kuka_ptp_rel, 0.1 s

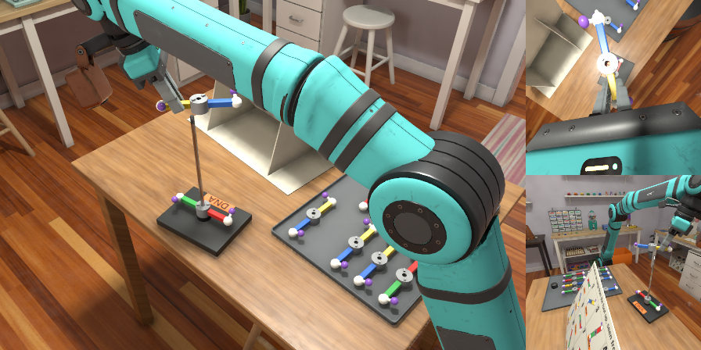R joints -22 24 58 -16 114 -46, 788 229 1073, -17 -33 -93, -89 45 0, 11. Camera 107 462 1524, 64 -39 -66, -52 -86 0

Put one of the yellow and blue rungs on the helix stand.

PTP_REL {A1 -0.04, A2 0.12, A3 0.18, A4 0.05, A5 -0.30, A6 0.14}
GRIP(0.0)
